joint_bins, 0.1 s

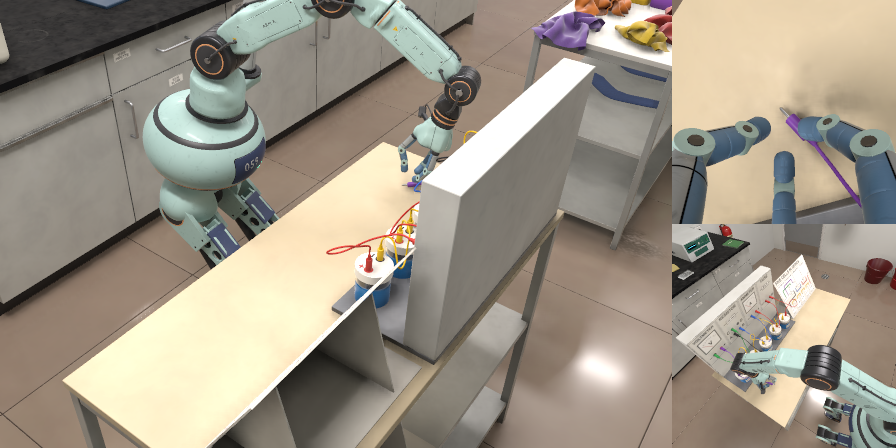R joints -5 41 74 -7 75 -6, 500 24 49, -33 -13 -94, 91 23 -35, 26, tips 0 -21 147, 18 11 147, -18 11 147. Torso joints 205. Base. Camera 994 -1332 984, -36 70 -61, 88 48 2

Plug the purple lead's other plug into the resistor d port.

128 129 127 128 129 128 47 128 128 128 128 128 128 128 128 128 128 128 128 128
